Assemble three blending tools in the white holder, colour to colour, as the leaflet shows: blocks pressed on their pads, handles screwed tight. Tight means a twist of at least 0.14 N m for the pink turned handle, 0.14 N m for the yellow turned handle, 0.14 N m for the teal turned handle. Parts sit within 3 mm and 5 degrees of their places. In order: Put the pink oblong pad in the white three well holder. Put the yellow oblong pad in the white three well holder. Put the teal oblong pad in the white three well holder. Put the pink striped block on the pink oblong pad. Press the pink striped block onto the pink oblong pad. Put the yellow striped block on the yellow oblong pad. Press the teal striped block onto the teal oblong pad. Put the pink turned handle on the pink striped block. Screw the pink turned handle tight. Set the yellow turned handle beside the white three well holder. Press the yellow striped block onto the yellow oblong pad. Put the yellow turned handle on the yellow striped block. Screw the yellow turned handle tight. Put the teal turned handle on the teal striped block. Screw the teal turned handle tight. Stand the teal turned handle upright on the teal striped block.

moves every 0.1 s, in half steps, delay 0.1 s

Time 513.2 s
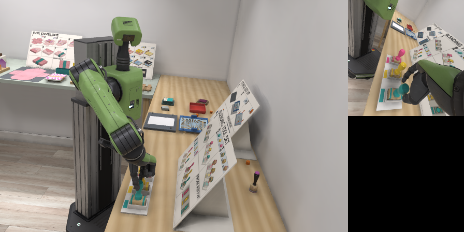C522 R488641450499600496548504588019t510523624i520570625m507544572r490541564e439565481

Rt503500500i497501500m499499502r500499501
Rt503500500i496501500m499499503r500499502
Rt507496500i495503500
R500498500t503493500i496507500m500500501
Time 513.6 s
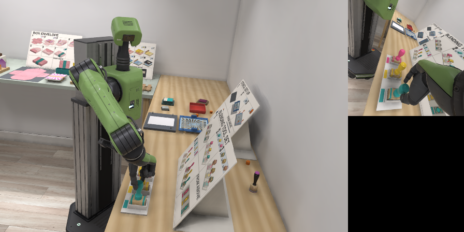C522 R488641450499600496548504588018t513523624i517571625m506543574r490540565e439565481

hold
R500490500
R500480500
R499468501500500494500
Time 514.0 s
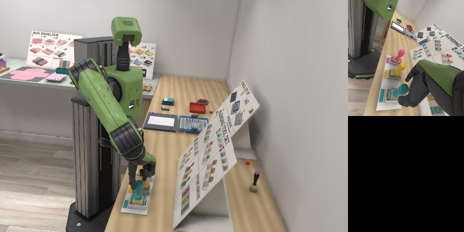C522 R488639450499600496548504588028t515517624i515577625m506543574r490540566e439565481

R497464500499502490500
R496468501499502487500
R497476500499502487500
R499486501
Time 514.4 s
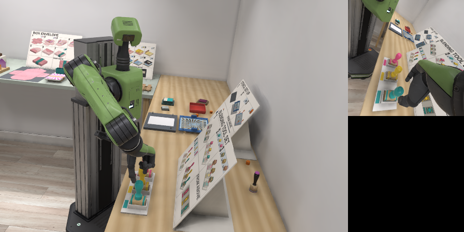C522 R488633450506600496549501587028t515517624i515577625m506543574r490540566e435563482

R500494500500500497500
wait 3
Rt500497501i501503501m500500502
Rt500490501i502510501m499501516
Rt500480501i505521501m498519539
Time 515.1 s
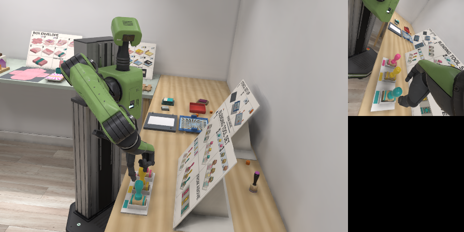C522 R488632450508600495549500587029t514516624i515578626m506543575r490540566e432562482

Rt501477499i506521499m500552547
Rt501480497i505515498m500556534
Ri505509498m502539514
Rm501521500
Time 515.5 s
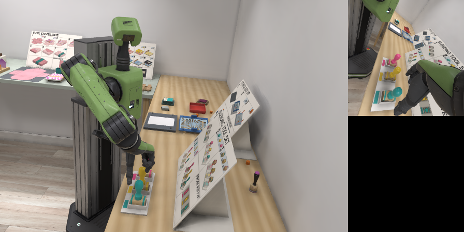C522 R488632450508600495549500587091t515491624i521602625m505593626r490540566e432562482

Rt500498500
hold
hold
hold
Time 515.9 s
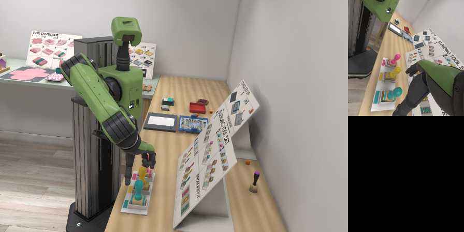C522 R488632450508600495549500587096t515487623i524605624m506606625r490540566e432562482

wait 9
Rt500503501i500498501m500499500
R500504500499498501500t500508501i500493501m500495500
R503508500499494504500t500511501i500489501m500490500
R503510500500492506500t500512500i500489500m500487500
R500510500500492506500m500488500
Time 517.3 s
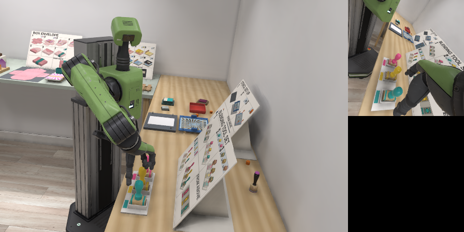C522 R488633450507600495546501589085t515497624i524595627m506599625r490540566e435563482

R500510500500492506500t499507500i500493499m500488500
R500512500500492506500t500510500i500489500
R501516501500494506500t500507500i500489500m500494500
R501522501500496503500t500509500m500495500
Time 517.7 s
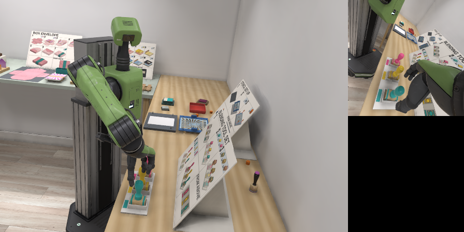C522 R488635450503600495542503591066t515505624i524587625m506587625r490540566e438564482

R501524501t500505500i500495500m500495500
R500520500t500504500m500495500
R500512500t500504500m500495500
Rt500507500i500496500r500500499
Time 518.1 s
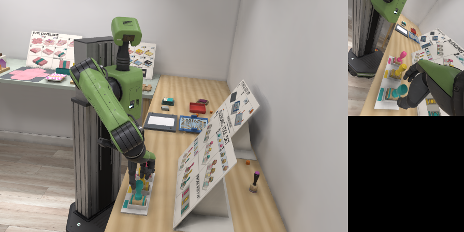C522 R488639450502600495540503592051t515513624i524578626m506581625r490540566e440565481

Rt500502500i500499500r500500501
Rt500507499i499495499m500496499r500500499
Rt500501500i500496500m500497500r500500501
Rt500503500i500495500m500496500
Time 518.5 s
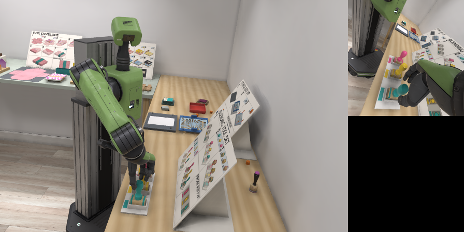C522 R488640450502600495540504591040t515520624i523574625m506576625r490540566e440565481

Rt500502501i500496501m500496501
Rt500503500i500495500m500496500
Rt500504500i500494500m500495500
R500500500t500504500i500494500m501495500
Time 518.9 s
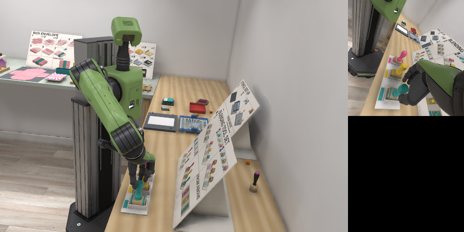C522 R488640450502600495540504591034t515522624i523569626m506572625r490540567e440565481

Ri500494500m501495500
Rt500503500i500494500m500495500
Rt500504500i500494500m500495500
Rt500499500i500499499m500495500
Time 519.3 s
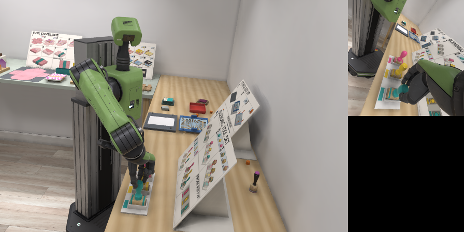C522 R488640450502600495540503591024t515525624i524563626m507566625r490540567e440565481

Rt500499500i500500499m500495500
Rt500504499i499495499m500499499r500500499
Rt501518496i499490498m499495498r500500498
Rt502526492i498487496m499492496r500500497
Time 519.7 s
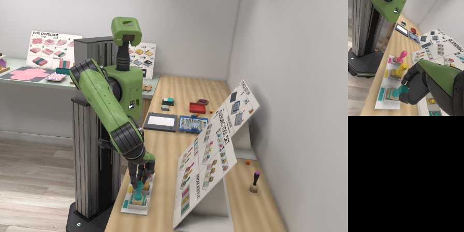C522 R488640450502600495540503591021t515525624i524560626m506562625r490540566e439565481

R500504500t502524493m499491496r500500497
R500506500i497486495m500490496r500500497
R500508500t503524492i497486495m500489495r500500497
R501510499t504527490i497485494m500487494r500500497
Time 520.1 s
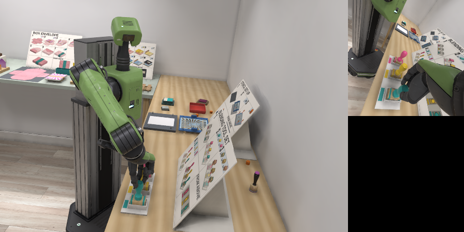C522 R487640450502600495540503591018t515528624i524559626m506562625r490540563e439565481

R501510499t504530489i497483494m500486494r500500497
Rt504531488i497482493m500485493r500501497
Rr500501497
Rm499485493
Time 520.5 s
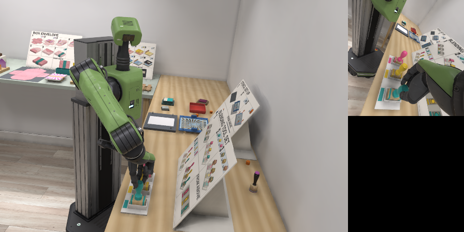C522 R488640450503600495540504591017t515528624i526558626m507562625r490541559e439565481

hold
R499510499500502500500i494484493r500501499
R500508500501506499500
R501508499501514499500
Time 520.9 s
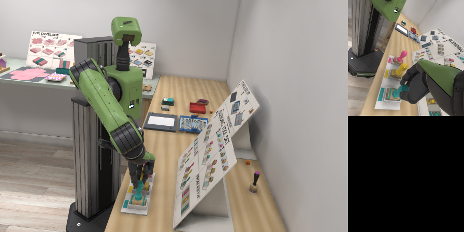C522 R488640450503600495541504591016t515528624i526557625m507562625r490542557e439565481

R501508499503522500500
R503508497504526501500
R503508497504528501500t508530488r500501499
R501508496504528501500
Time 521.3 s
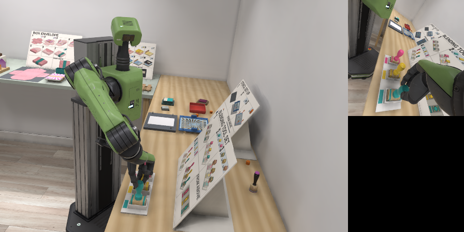C522 R487640451502600496553502585016t512529624i524557625m507563625r490542557e435565480

R501508496506526503500
R503508497507526504500
R504508496507528504500
R503508494507528504500t511530488i496484493
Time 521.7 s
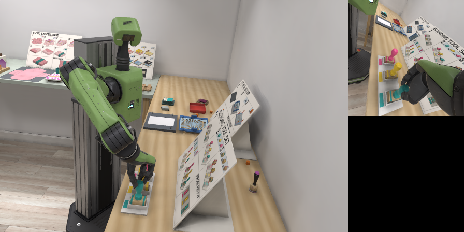C522 R488640451500600500568500574016t512529624i524557625m507563625r490543556e431565480

R503508494507528504500
R501508496510528504500
R501508496511528506500
R501510496511528506500t513530488m498483492
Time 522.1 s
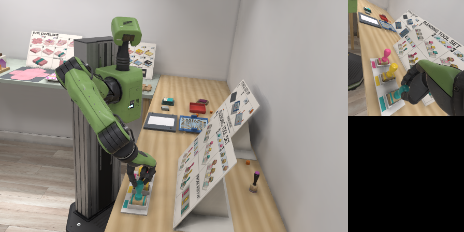C522 R488640450497600506582499558016t511529624i524557625m507563625r490543556e428566480

R503510494510528504500
R503508494506518503500t515530488
R501510496504508501500
hold
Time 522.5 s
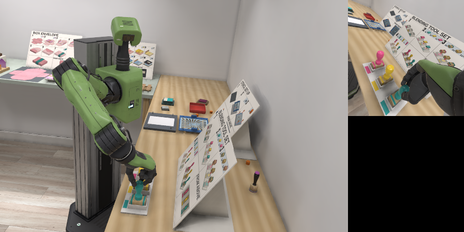C522 R488640450496599512589498546016t511529624i524557625m506563625r490543556e427566480

hold
Rt496524490i498490496m500487495
Rt495517493i498488496
Rm500499501
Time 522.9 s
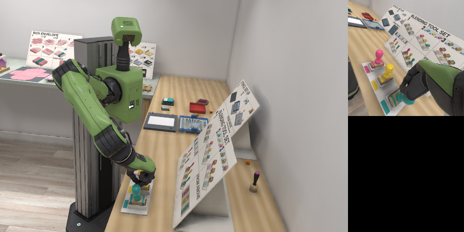C522 R488642450496599513589498545000t523543620i522552623m505547618r490543556e426567479

Rt494494504i502499501m501506507r500497511
R501498499500500500500t495495504i502497500
Rt495487504i502509501m501516505r500499506
R501498501t498481501i501516500m500521501r500500502
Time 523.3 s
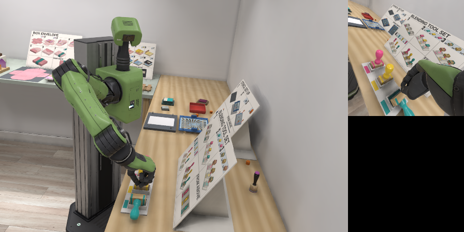C522 R488641450496599513589498545000t517540623i523553625m506551624r490540564e426567479

R501498501t499479501i500521501r500500501
Rt500485500i500517500m500515500
R500496500
R500486500m500504500
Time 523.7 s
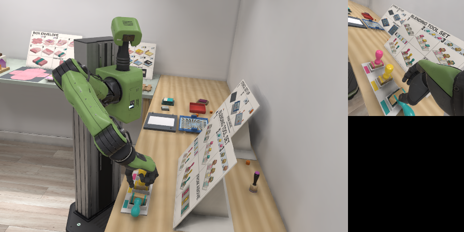C522 R488641450496599513589498545037t515520625i524572626m506572625r490540566e427567479

R499472499
R500456497501500501500
R500440500t500496500i500504500m500504500
R500428500t500488500i500512500m500513500
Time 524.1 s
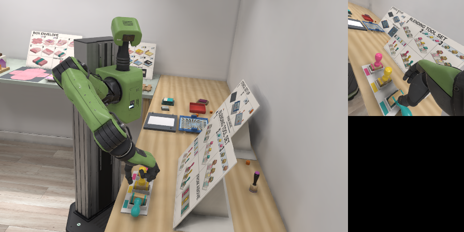C522 R488636449495599513589498545044t515517625i524577626m506576625r490540566e427565480

R499426501t500480500i500520500m500520500
R500440503t500476499i499523499m500525500
R500462503t500481498i499517499m500519500
R500484500500500500500
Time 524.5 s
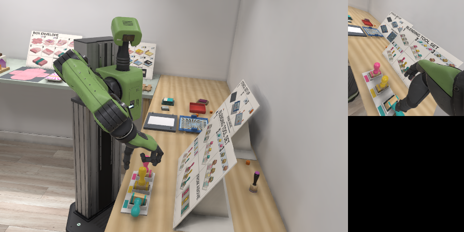C522 R488621450495599513589498545083t515498625i524596626m506596626r490540566e426560484

R500496500i500503499
hold
hold
hold
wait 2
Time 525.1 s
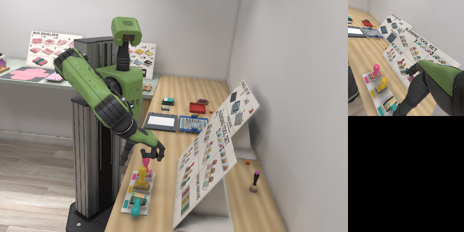C522 R488619450495599513589498545096t515488623i523604625m506607626r490540566e426559484

hold
hold
hold
hold
hold
hold
hold
R500500500
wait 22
Rm500499500
Ri498502499m499482499
Ri495502499m498454486
Ri493502499m499443462
Ri494502499m501459455
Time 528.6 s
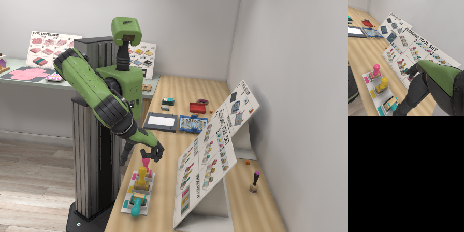C522 R488619450495599513589498545092t515488623i521604625m505586624r490540566e426559484

Rm501482467
hold
Rm500498493
hold
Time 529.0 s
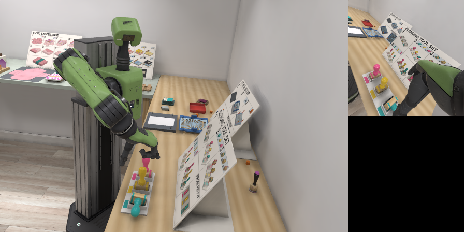C522 R488619450495599513589498545072t515488623i515605624m506544579r490540566e426559484

R501504496500504500500t500508501i500496501
R503512489500508500500
R505526476497516500500t500514501i500489501
R508538459497524500500t500507501i500493501
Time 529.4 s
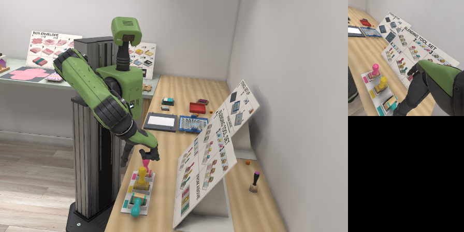C522 R488621448496599513591499541062t515495624i515601625m506543575r490540566e426560483

R508548448494530500500t500512500i500487500
R505552442494534500500t500505500i500488500
R504554441494536500500t500512500i500489500
R498556441493536501500t500502500i500499500
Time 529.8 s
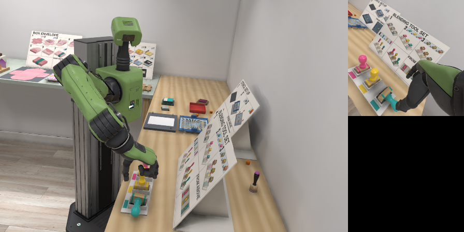C522 R490631437498599511598500520043t515506624i515586625m506543575r490540566e427566480

R494556442493534501500t500512500i500492500m500500498r500500499
R491550442492532500500t500501500i500497500m500500499r500499500
R491538453492526500500t500503500i500496500r500499500
R494528467494518500500t500502500i500496500r500500501
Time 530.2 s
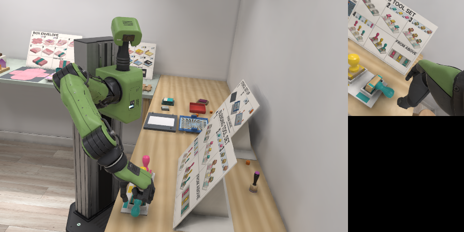C522 R488641426500600507600500498032t515515625i515580626m506543574r490540566e427571478

R496518482497512500500r500501500
Rt500503500
Rt500507499i500492499r500500499
Rt502520496i502480496m501500497r500500497
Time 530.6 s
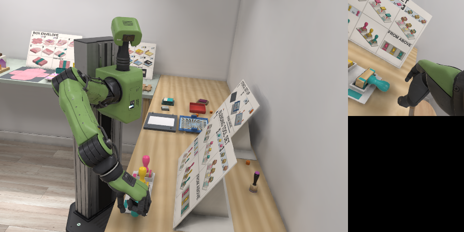C522 R487645422500600505599500488029t515516625i515576626m506543574r490540566e427573477

Rt500504499i500495499m501500500r500499500
Rt500495501i499507501m500500501r500500501
Rt499489502
B497500502
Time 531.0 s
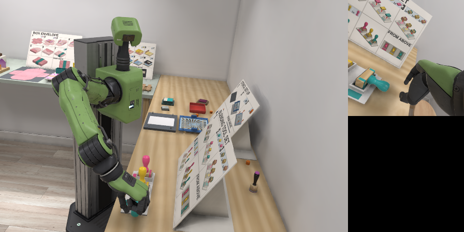C522 R487645422500600505599500489021t515522624i515572625m506543574r490540566e427573477

B487500509
B473500519
B464499526
B465499524
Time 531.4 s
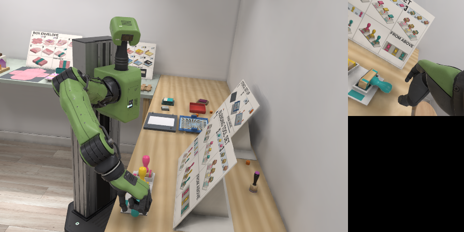C522 R487646427500600505600500492026t515518624i515576626m506543574r490540566e425573481

B478500515
hold
hold
hold
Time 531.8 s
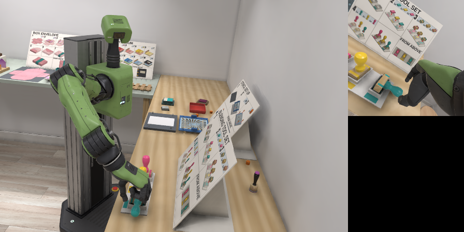C522 R487645434500600505600500496026t515518624i515576626m506543574r490540566e423573484

hold
hold
hold
hold
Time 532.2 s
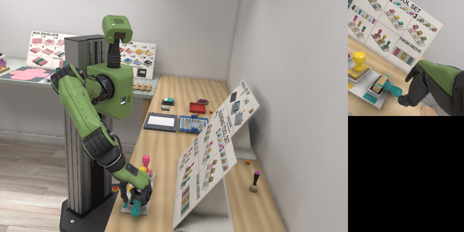C522 R487645433500600505600500496026t515518624i515576626m506543574r490540566e423573484

hold
R499500501
R501510501
R503522503497500500500e499504499
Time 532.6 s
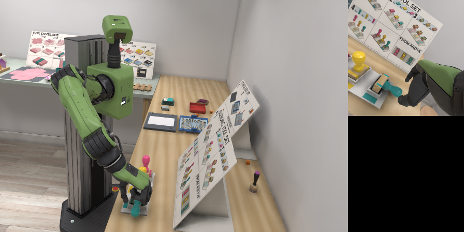C522 R487645433500600505600500496026t515518624i515576626m506543574r490540566e423574484

R503528506
R501526507496500501500
R500528506496500501500
R500526503494500500500
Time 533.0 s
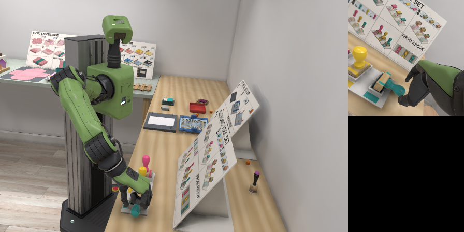C522 R488650434500600503600500496026t515518624i515576626m506543574r490540566e423574483

R500524503
R500520503497500500500
R500510503
R501504501
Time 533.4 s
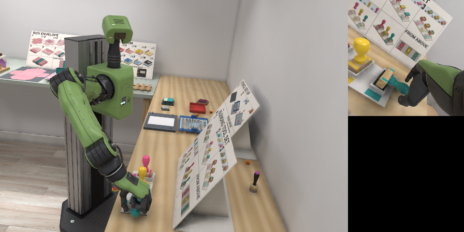C522 R487656435500600500600500496026t515518624i515576626m506543574r490540566e423575483

hold
Rt500505500i500495500
R500500500500500500500t500506500
Ri500494500
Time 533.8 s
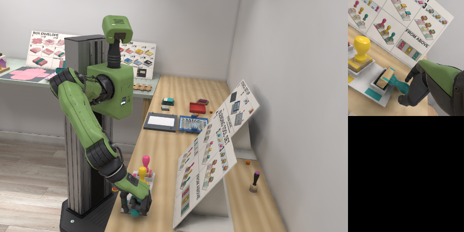C522 R488656435500600500600500496023t515520624i515574626m506543574r490540566e423575483

Rt500505500i500494500
Rt500504500i500494500
Rt500504500i500494500
Rt500504500i500494500
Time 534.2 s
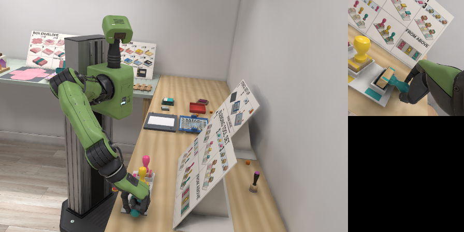C522 R488656435500600500600500496015t515526625i515567626m506543574r490540566e423575483

Rt500502499i500496499
Rt500506498i501494498m500500498r500500498
Rm500500497r500500497
Rt500508499i501493499m500500497
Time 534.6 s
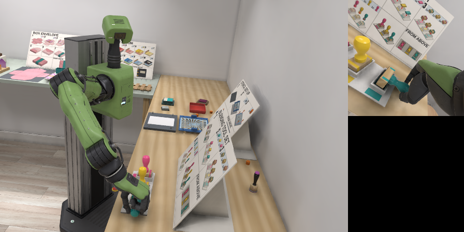C522 R488656435500600500600500496013t515526624i515565625m506543573r490540565e423575483

Rm500500497r500500497
Rm500500497r500500497
hold
Ri501493498m500500497r500501498
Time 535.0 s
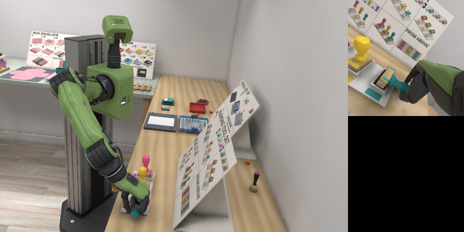C522 R488656435500600500600500496013t515527625i515566626m506543569r490540561e423575483

hold
hold
hold
R501492501
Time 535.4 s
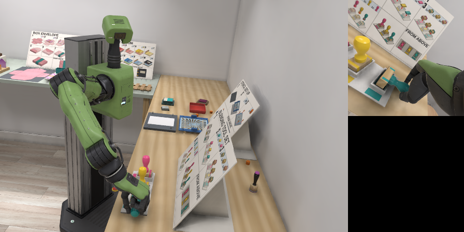C522 R488656435500600500600500495013t515527625i516566626m506543567r490541560e423575483

R501486501503500500500
R500482503504500499500
R500482503504500499500
R500480503506500500500
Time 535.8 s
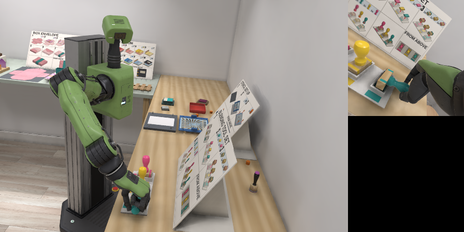C522 R488653435500600502600500496013t515527625i516565626m506543567r490541560e423575483

R501480504506500500500
R501482507506498500500
R500484508506498500500
R500484508507500499500
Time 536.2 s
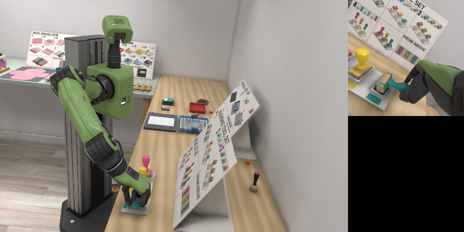C522 R488649436500600506600500497013t515527625i516565626m506543567r490541560e423573484

R500484508507500499500
R498484510507500499500
R501484510506500500500
R501486510506500500500t502507498i500493498m500501499r500501499
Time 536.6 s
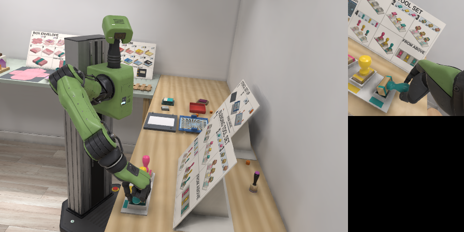C522 R488646438501599511600500496013t515527625i516565626m506543567r490541560e422572484

R501486510506500500500
R500488511507500499500
R498488513507500499500
R498490513506500500500
